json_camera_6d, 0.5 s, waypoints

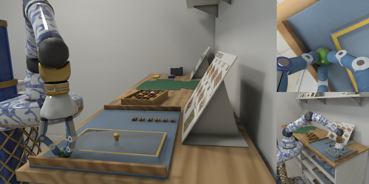R -198 150 649, 4 98 19, 94 -11 34, 17, tips 0 -17 147, 14 8 146, -15 8 146. Base. Camera 307, -4 -98 -19
{"arm": {"position": [-0.198, 0.150, 0.649], "rotation": [-0.349, -0.159, 0.923, 0.936, -0.106, 0.336], "gripper": 0.017, "thumb": [0.000, -0.017, 0.147], "index": [0.014, 0.008, 0.146], "middle": [-0.015, 0.008, 0.146]}, "base": [0.000, 0.000, 0.000]}

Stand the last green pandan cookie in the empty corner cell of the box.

{"arm": {"position": [-0.216, 0.150, 0.654], "rotation": [-0.350, -0.161, 0.923, 0.936, -0.104, 0.337], "gripper": 0.017, "thumb": [0.000, -0.017, 0.147], "index": [0.014, 0.008, 0.146], "middle": [-0.014, 0.008, 0.146]}, "base": [0.000, 0.000, 0.000]}
